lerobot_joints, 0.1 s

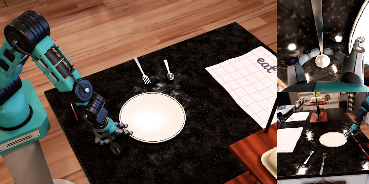R joints 57 30 121 -13 21 -52, 309 -328 13, 24 0 -97, 97 0 24, 8, tips 0 -14 108, 19 75 117, 0 8 110, -19 75 117. Camera 20 -1114 1106, 32 62 -71, 88 -48 -2
{"j1.pos": 56.9, "j2.pos": 30.0, "j3.pos": 121.3, "j4.pos": -12.7, "j5.pos": 20.6, "j6.pos": -51.8, "grip.pos": 7, "thumb_x.pos": 0.0, "thumb_y.pos": -14.3, "thumb_z.pos": 107.8, "index_x.pos": 19.3, "index_y.pos": 75.3, "index_z.pos": 117.2, "middle_x.pos": 0.0, "middle_y.pos": 8.0, "middle_z.pos": 109.9, "ring_x.pos": -19.3, "ring_y.pos": 75.4, "ring_z.pos": 117.2}

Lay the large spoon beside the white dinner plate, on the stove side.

{"j1.pos": 56.8, "j2.pos": 31.4, "j3.pos": 121.7, "j4.pos": -12.4, "j5.pos": 18.8, "j6.pos": -52.2, "grip.pos": 0, "thumb_x.pos": 0.0, "thumb_y.pos": -11.0, "thumb_z.pos": 106.1, "index_x.pos": 19.3, "index_y.pos": 77.3, "index_z.pos": 116.6, "middle_x.pos": 0.0, "middle_y.pos": 2.7, "middle_z.pos": 106.1, "ring_x.pos": -19.3, "ring_y.pos": 77.3, "ring_z.pos": 116.5}
